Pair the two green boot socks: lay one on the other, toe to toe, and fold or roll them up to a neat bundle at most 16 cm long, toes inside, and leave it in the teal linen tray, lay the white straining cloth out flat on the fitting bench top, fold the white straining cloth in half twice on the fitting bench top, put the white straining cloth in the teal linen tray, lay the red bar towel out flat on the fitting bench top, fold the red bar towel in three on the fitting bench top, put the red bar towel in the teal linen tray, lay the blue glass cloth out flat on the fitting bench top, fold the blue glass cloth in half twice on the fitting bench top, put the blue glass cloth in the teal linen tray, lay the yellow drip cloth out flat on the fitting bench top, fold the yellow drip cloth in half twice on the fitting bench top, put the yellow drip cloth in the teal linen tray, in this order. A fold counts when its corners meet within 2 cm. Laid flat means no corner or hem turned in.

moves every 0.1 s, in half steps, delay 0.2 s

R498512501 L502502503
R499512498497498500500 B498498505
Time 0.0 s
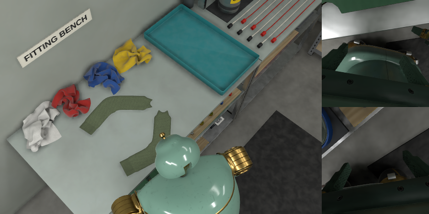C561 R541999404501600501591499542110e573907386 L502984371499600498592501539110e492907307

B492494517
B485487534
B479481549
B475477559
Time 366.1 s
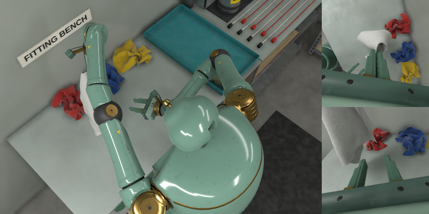C561 R472839440414538534536499593037e578792469 L435776438477597492476502597002e474740377

R488488497497492510500e454516485
R481482494494488512500e461520484
R478478494492484516500e465524484
R479472496492482519500e468526484
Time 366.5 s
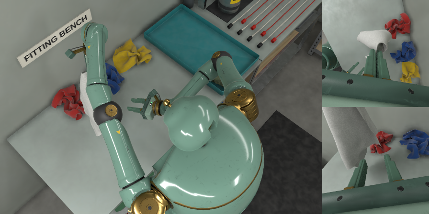C561 R469837439411534529532502595037e580794468 L435776438477597492476502597002e474739377

R481468502493480520500e474528485
R486466508494478522500e478530484
R495468514496476521500e482530483
R504472519497474520500e486530481
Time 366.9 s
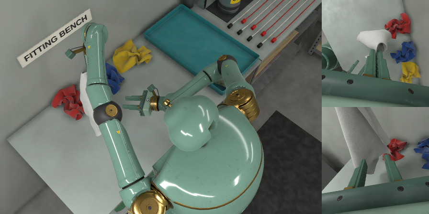C561 R464829438404523515518511598037e586799466 L435776438477597492476502597002e474739377

R515480526499476516500e488530481
R527490532501476512500
R536494538504474509500
R546498551508476507500
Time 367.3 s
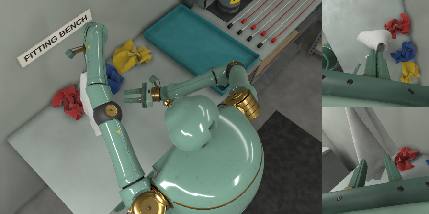C561 R465823441401512497498512599037e596805462 L435776438477597492476502597002e474739376

R559512551508478501500
R567534539510476493500
R574536545512478489500e488482517
R578542544511480484500e488488514
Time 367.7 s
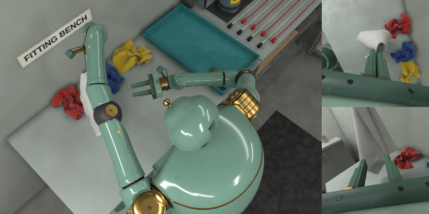C561 R475824449403513480480506598037e607811455 L435776438477597492476502597002e474739376

R581546541511482482500e488492511
R580544540510484480500e487494512
R574540535510486480500e483496510
R568538531510488483500e480498510
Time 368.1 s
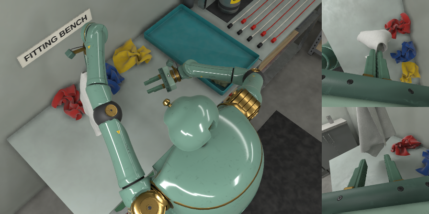C561 R491831458409526468467500594037e615809454 L435776438477597492476502597002e474739377

R558532527506492485500e477500510
R544524519505494486500
R532516513e470504513
R518512507502498496500
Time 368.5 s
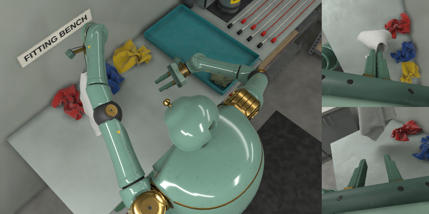C561 R503837463416539463460499592037e620807453 L435776438477597492476502597002e474739376

hold
hold
R508506501
hold
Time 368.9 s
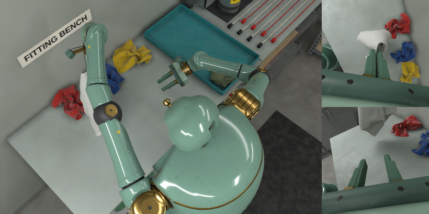C561 R505838464417542463458499591037e621806453 L435776438477597492476502597002e474739376

hold
L509500498500504500500
L512500499500508500500
L512500496500512500500
L514500495500516500500
L515498494500518500500
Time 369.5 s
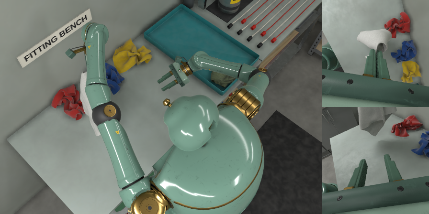C561 R505838464417542463458499591037e621806453 L436776438477597493479502598002e472739376

L518498494500518500500
L519498496499520498500
L520500497499520498500
L520500497502520499500
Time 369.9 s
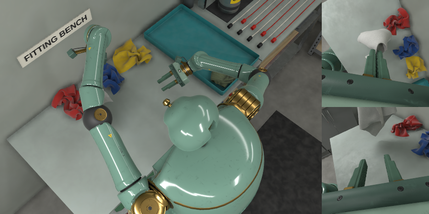C561 R505838464417542463458498591037e621806453 L438776437475597496491502600002e466736371

L520500497502520499500
L519498496500520500500
L520498497499522498500
L519498498499522498500
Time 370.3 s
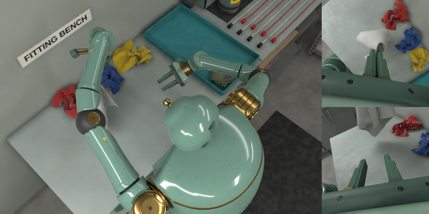C561 R505838464417542463458498591037e621806453 L441776436475597500507502600002e461735367

L518500497500520500500
L518500497500520500500
L519502498500520500500
L518502497500520500500
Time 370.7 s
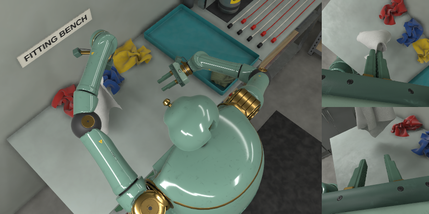C561 R505838464417542463458499591037e621806453 L444776435476597504522502597002e458734365

L518500497500520500500
L518498497499522498500
L519498498499520498500
L520498500500520500500
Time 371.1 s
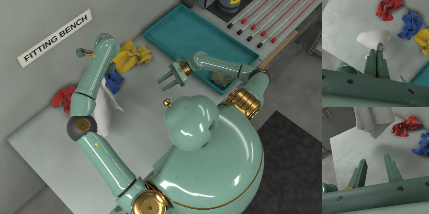C561 R505838464417542463458499591037e621806453 L446776434476597507537502593002e455735362

L520498500500520500500
L519500498500520500500
L516500498500516500500
L513498498500512500500
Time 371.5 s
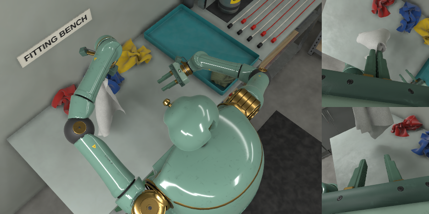C561 R505838464417542463458498591037e621806453 L449776433478597511551502586002e453735361

L512498499499510498500
L508498501
hold
hold
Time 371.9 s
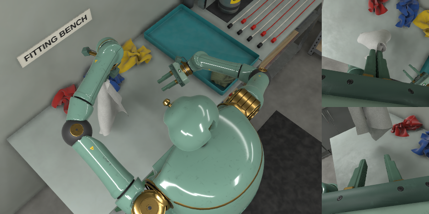C561 R505838464417542463458498591037e621806453 L451776432479597513559502581002e452736360

hold
hold
hold
L507498502
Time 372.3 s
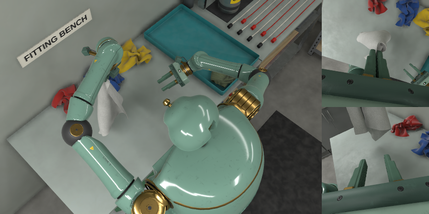C561 R505838464417542463458498591037e621806453 L451776432480597513559502580002e452736360

hold
hold
hold
hold
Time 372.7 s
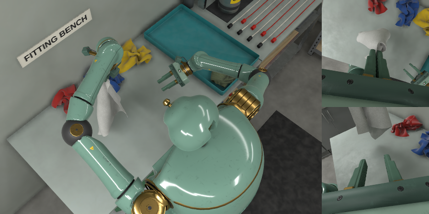C561 R505838464417542463458498591037e621806453 L451776432479597513559502580002e452736360

hold
hold
hold
hold
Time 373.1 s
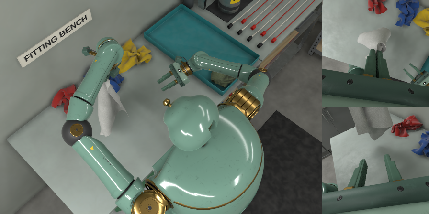C561 R505838464417542463458498591037e621806453 L451776432480597513559502580002e452736360

hold
hold
hold
hold
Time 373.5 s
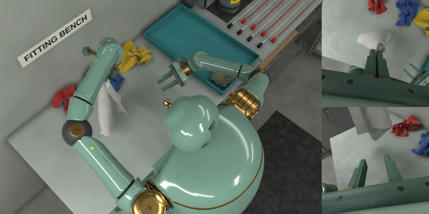C561 R505838464417542463458498591037e621806453 L451776432480597513559502580002e452736360

hold
hold
hold
hold
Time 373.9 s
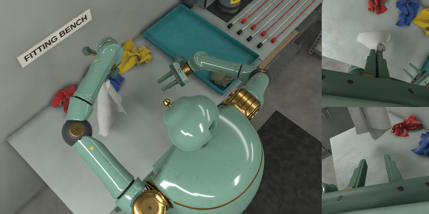C561 R505838464417542463458498591037e621806453 L451776432480597513559502580002e452736360

hold
hold
hold
hold
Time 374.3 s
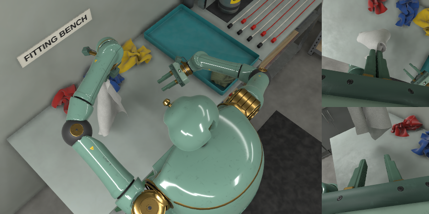C561 R505838464417542463458498591037e621806453 L451776432480597513559502580002e452736360

hold
hold
hold
R500506497498498501505
R490506493497496502500
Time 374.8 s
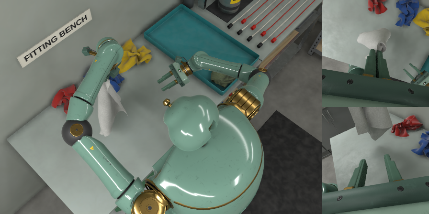C561 R505838464417542463458498591037e621806453 L451776432480597513559502580002e452736360

R480508487497492502497
R474510485497490502500
R468510481497490502500
R464510479497490502500
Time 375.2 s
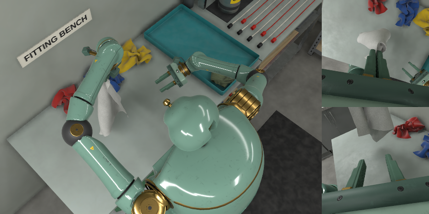C561 R502838463418540460456499590038e618808453 L451776432479597513559502580002e452736360

R464512479498488504500
R462512479498488504503
R463512478497488502500
R465512476497488502503
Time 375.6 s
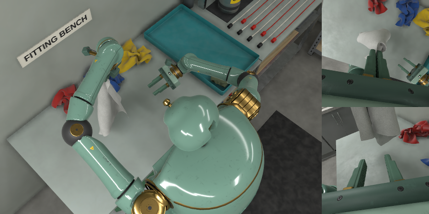C561 R493840458420537452448499586039e609813453 L451776432479597513559502580002e452736360

R465510476496490505500
R465508476496490505500
R467508480497490502500
R472510483498490501500
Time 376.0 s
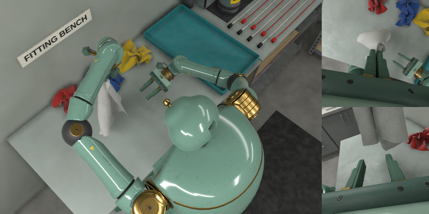C561 R484841453424534445441499581043e598816453 L451776432479597513559502580002e452736360

R480510487498494501500
R488506491497496502500
R496504495
hold
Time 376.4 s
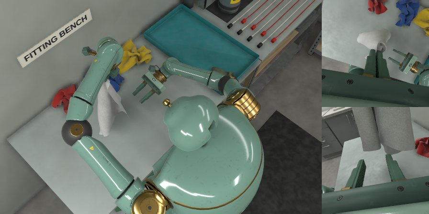C561 R478842449427532439436500577043e589818452 L451776432479597513559502580002e452736360

R506504501500500500500
R506504501
L504500502501500502500
R503504500500502500500 L504500502501496502500
R501504502500506500500 L502500503500494500500
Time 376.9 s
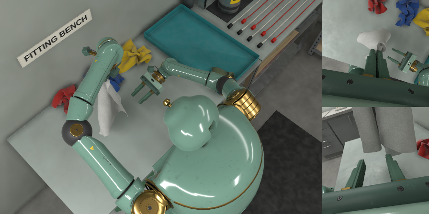C561 R477842448428532438435499576043e588818452 L451776432480597513559502580002e452736360

R501504502498508501500 L501500504500490500500
R498504501498510501500 L498500504500486500500
R496504498500512500500 L498498504500482500500
R496506498500512500500 L498498504500480500500
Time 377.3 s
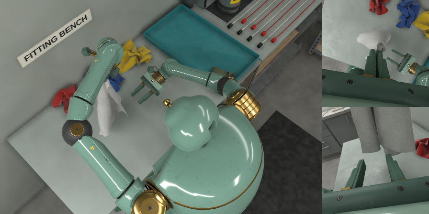C561 R476843448426532441437499578043e589819452 L451776432478597512555502583002e452735360

R497504500500512500500 L497500502500480500500
R497504500498512501500 L495500504500480500500
R497506500498514501500 L495498504500480500500
R496504498500514500503 L496498505500480500500
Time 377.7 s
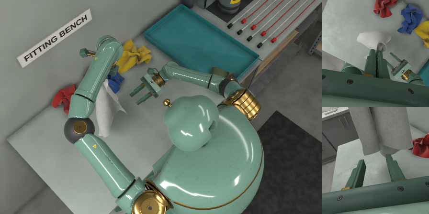C561 R474843448421532447444499583043e591820450 L449776432477597509543502590002e454734361

R497504500500514500500 L496498505500480500500
R498504501500512500496e462500503 L497500502500480500500
R498504501500512500500 L496500501501480502500
R497502500498512501500 L496498501500480500500
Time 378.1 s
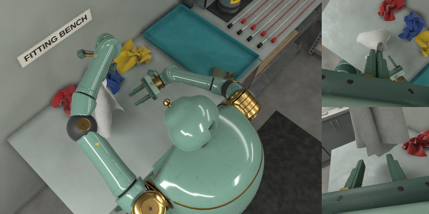C561 R472843447416532455453499588046e593821449 L447776432476597505529502596002e456733362

R498504501498514501500 L497498502500480500500
R500504503500514500500 L496498505500480500500
R500506503500512500500 L495500504500480500500
R500506503500512500503 L497500502500480500500
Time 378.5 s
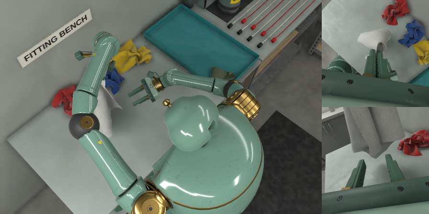C561 R471842447413532463461499592042e595822448 L445776432475597501514502599002e458732363

R498506501498514501500 L498500501501480502500
R498506501498514501496 L498500501501480502500
R500508503500512500500 L497498502500480500500
R501510504500512500500 L497498502500480500500
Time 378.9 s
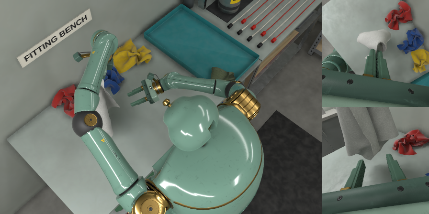C561 R469842447409532472470499596045e597822448 L443776432475597497499502600002e460731365

R499508506498512501500 L497498502500480500500
R501506504498510501500 L497500502500482500500
R501504504500508500500 L500500503500488500500
R502506506500506500503 L502500503500492500500
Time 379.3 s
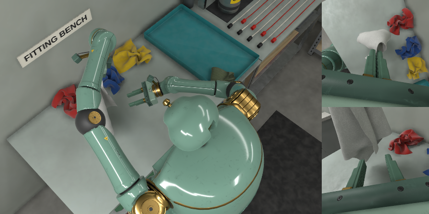C561 R468843447407532481479499598041e598822447 L442776432476597494483502599002e463731367

hold
L504498502500498500500
R505506504501500502496
hold
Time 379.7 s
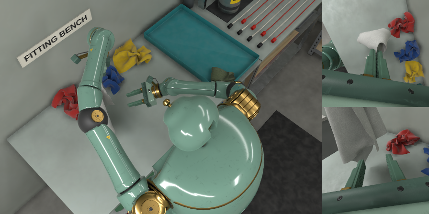C561 R467842447407532485484499599044e598822447 L441776432476597492477502597002e464732368

R506506505498500501500
hold
hold
L507500502
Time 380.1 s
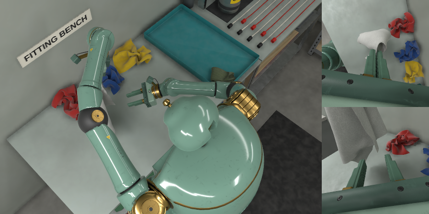C561 R467842447406532486484498599040e598822447 L441776432476597492477502597002e464732368

hold
hold
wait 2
R504504502
hold
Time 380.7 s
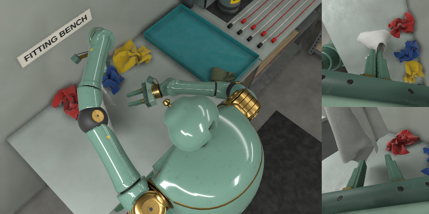C561 R467842447406532486484499599040e598822447 L441776432476597492477502597002e464732368

hold
hold
hold
hold
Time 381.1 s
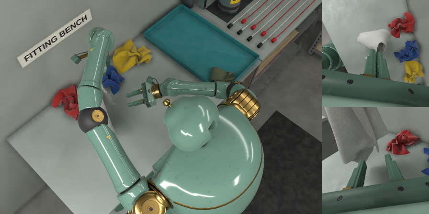C561 R467842446406532486484499599040e598822447 L441776432476597492477502597002e464732368

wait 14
R500508503
R492508503500498500503
R486510501
R480514500498498501496
R476516501
R473516500501500502496
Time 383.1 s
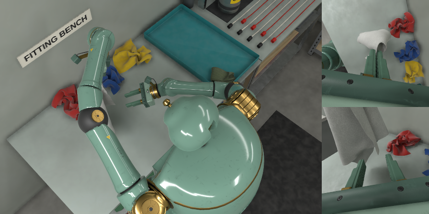C561 R464843446407532485484499599043e595823447 L441776432476597492477502597002e464732368

R471516502501500502500
R470516503
R471516502
R472516499
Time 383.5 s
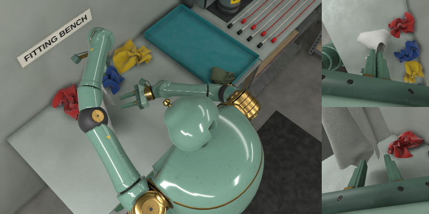C561 R457845445406532485483498599037e588824446 L441776432476597492477502597002e464732368

R473512500
R477512502498500501500
R484510502
R490508503
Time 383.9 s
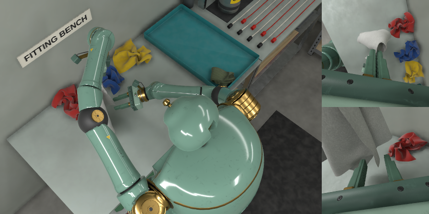C561 R450847444406531484483498599037e581825444 L441776432476597492477502597002e464732368

R498508504500500500500
hold
hold
R505504504
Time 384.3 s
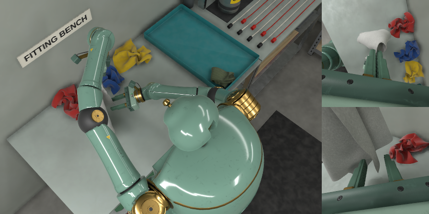C561 R447848444406531484482499598037e577826443 L441776432476597492477502597002e464732368

hold
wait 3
R505506506
hold
R505506506
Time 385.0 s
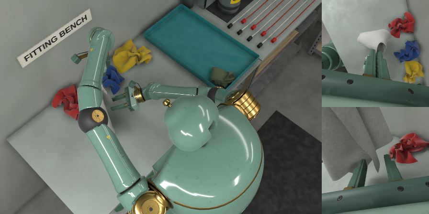C561 R447848444406531484482499598037e577826443 L441776432476597492477502597002e464732368

hold
hold
hold
R504504502500500500463
